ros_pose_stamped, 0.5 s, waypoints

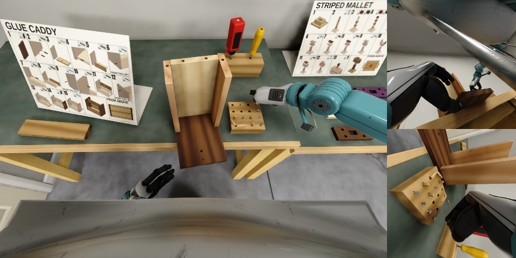R 508 -234 886, 63 -10 -77, 15 99 0, 0, tips 21 44 80, 17 48 124, 6 44 75. L 250 76 817, 59 -80 -9, -5 7 -100, 56, tips 15 -12 125, 21 -82 126, 4 -82 125. Base. Head 0 62. Camera 125 0 1364, 47 0 -88, 0 -100 0
right_pose: {position: {x: 0.5080, y: -0.2344, z: 0.8860}, orientation: {x: 0.071, y: 0.938, z: -0.025, w: 0.339}}
right_gripper: {position: 0.0000}
right_thumb: {thumb_x: 0.0210, thumb_y: 0.0439, thumb_z: 0.0803}
right_index: {index_x: 0.0172, index_y: 0.0477, index_z: 0.1244}
right_middle: {middle_x: 0.0061, middle_y: 0.0436, middle_z: 0.0745}
left_pose: {position: {x: 0.2501, y: 0.0760, z: 0.8167}, orientation: {x: -0.232, y: 0.700, z: -0.642, w: 0.210}}
left_gripper: {position: 0.0555}
left_thumb: {thumb_x: 0.0152, thumb_y: -0.0116, thumb_z: 0.1245}
left_index: {index_x: 0.0209, index_y: -0.0821, index_z: 0.1256}
left_middle: {middle_x: 0.0039, middle_y: -0.0822, middle_z: 0.1253}
base: {forward: 0.0000, left: 0.0000, turn_left: 0.000}
head: {pan: 0.000, tilt: 1.084}

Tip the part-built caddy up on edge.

right_pose: {position: {x: 0.5081, y: -0.2344, z: 0.8858}, orientation: {x: 0.071, y: 0.938, z: -0.025, w: 0.339}}
right_thumb: {thumb_x: 0.0213, thumb_y: 0.0448, thumb_z: 0.0801}
right_index: {index_x: 0.0169, index_y: 0.0476, index_z: 0.1249}
right_middle: {middle_x: 0.0060, middle_y: 0.0433, middle_z: 0.0747}
left_pose: {position: {x: 0.2912, y: 0.0192, z: 0.8088}, orientation: {x: -0.231, y: 0.701, z: -0.640, w: 0.214}}
left_gripper: {position: 0.0523}
left_thumb: {thumb_x: 0.0153, thumb_y: -0.0133, thumb_z: 0.1239}
left_index: {index_x: 0.0209, index_y: -0.0806, index_z: 0.1249}
left_middle: {middle_x: 0.0039, middle_y: -0.0807, middle_z: 0.1259}
base: {forward: 0.0000, left: 0.0002, turn_left: 0.000}
